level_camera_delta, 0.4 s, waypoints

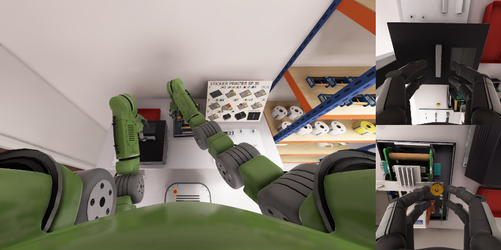R -63 713 487, 0 100 0, -99 0 -11, 32, tips 19 -24 146, 18 24 146, -18 24 147, -18 -24 147. L -253 639 313, 0 100 0, 0 0 100, 46, tips 18 31 147, 18 -31 146, -18 -31 147, -18 31 146. Base. Head 0 60. Camera 827, 0 87 50, 100 0 0

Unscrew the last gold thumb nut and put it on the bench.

R508501498500552500501t500500500i500500500m500499500r500500500 L500500500500500500501t500500500i500499500m500499500r500500500 B500500500
